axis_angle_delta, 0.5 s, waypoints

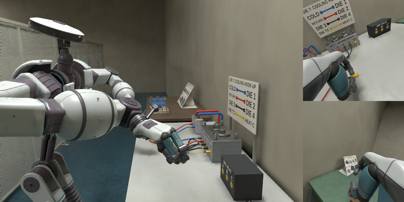R 556 -520 311, 51 -25 -83, 31 -84 44, 9, tips 24 38 134, 26 79 136, 9 54 93. L 461 251 102, 1 -17 -99, -100 -2 -1, 0, tips 24 -46 132, 28 -70 135, 9 -56 79. Base. Camera 475 -1142 619, 0 98 -19, 100 -1 -3

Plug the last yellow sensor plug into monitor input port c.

right position: 0.0 0.1 0.0; thumb: 0.0 0.0 -0.1; index: 0.0 0.0 0.0; middle: 0.0 -0.1 0.0
left position: 0.0 0.1 0.0; gripper: 0.0; thumb: 0.4 -2.3 -1.3; index: 0.4 2.2 -1.4; middle: 0.0 0.0 0.0
base: 3.2 -6.5 0.0
